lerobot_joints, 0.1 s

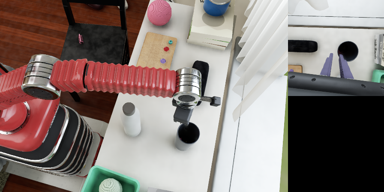R joints -10 46 46 0 80 -164, 765 128 200, 14 2 -99, -11 -99 -4, 22. Camera 699 -192 1113, -11 37 -92, 96 26 -1
{"j1.pos": -9.8, "j2.pos": 46.0, "j3.pos": 46.2, "j4.pos": -0.1, "j5.pos": 79.8, "j6.pos": -163.5, "grip.pos": 17}

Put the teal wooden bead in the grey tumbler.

{"j1.pos": -14.2, "j2.pos": 38.2, "j3.pos": 61.1, "j4.pos": -0.7, "j5.pos": 67.3, "j6.pos": -163.5, "grip.pos": 22}
